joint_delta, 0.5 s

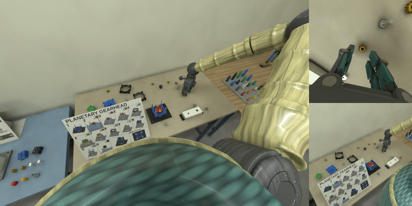R joints 126 58 15 105 -79 -44 3, 632 -517 60, 0 0 -100, 46 -89 0, 42. Torso joints 799. Base. Head -21 53. Camera 119 -29 788, 55 -22 -80, -37 -93 0

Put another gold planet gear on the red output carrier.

R496501499491501501483500
